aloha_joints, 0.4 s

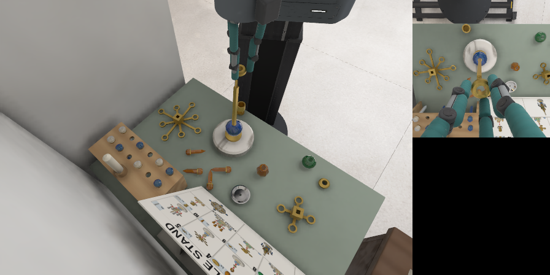R joints -38 76 7 124 -15 58 -67, 394 -69 333, 0 1 -100, -23 97 1, 31. Torso joints 876. Base. Camera 792 -32 706, -48 -17 -86, -21 97 -7
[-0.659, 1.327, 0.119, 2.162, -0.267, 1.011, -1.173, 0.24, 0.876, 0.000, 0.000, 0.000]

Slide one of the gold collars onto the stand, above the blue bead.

[-0.661, 1.340, 0.151, 2.191, -0.247, 0.934, -1.158, 0.23, 0.876, 0.000, 0.000, 0.000]
